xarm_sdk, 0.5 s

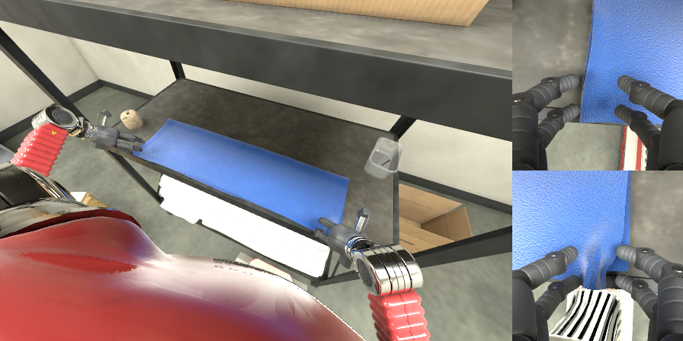R 333 -109 893, 51 19 -84, 10 -98 -16, 39, tips 18 -28 147, 18 27 146, -18 28 146, -18 -28 146. L 343 696 902, 53 -15 -84, 9 -97 23, 39, tips 18 28 147, 18 -27 147, -18 -28 146, -18 28 146. Head 25 54. Camera 84 30 1436, 53 24 -81, 42 -91 0
right.set_servo_cartesian([332.8, -109.0, 892.7, -169.1, -31.1, -0.1])
right.set_gripper_position(264)
right.move_thumb(18.1, -27.8, 146.5)
right.move_index(18.4, 27.4, 146.3)
right.move_middle(-18.4, 27.8, 146.4)
right.move_ring(-18.4, -27.7, 146.3)
left.set_servo_cartesian([343.4, 695.7, 901.9, 164.8, -29.9, 13.1])
left.set_gripper_position(264)
left.move_thumb(18.4, 27.9, 146.5)
left.move_index(18.4, -27.3, 146.7)
left.move_middle(-18.4, -27.7, 146.4)
left.move_ring(-18.4, 27.7, 146.4)
head.move(24.6, 54.4)

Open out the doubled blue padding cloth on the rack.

right.set_servo_cartesian([333.6, -86.8, 910.4, -168.3, -31.4, -0.5])
right.set_gripper_position(262)
right.move_thumb(18.1, -27.3, 147.0)
right.move_index(18.4, 27.6, 146.3)
right.move_middle(-18.4, 28.1, 146.4)
right.move_ring(-18.4, -27.7, 146.4)
left.set_servo_cartesian([345.1, 703.6, 923.7, 164.8, -29.9, 13.1])
left.move_thumb(18.5, 27.4, 146.9)
left.move_index(18.4, -27.7, 146.7)
left.move_middle(-18.4, -28.4, 146.5)
left.move_ring(-18.4, 28.1, 146.4)
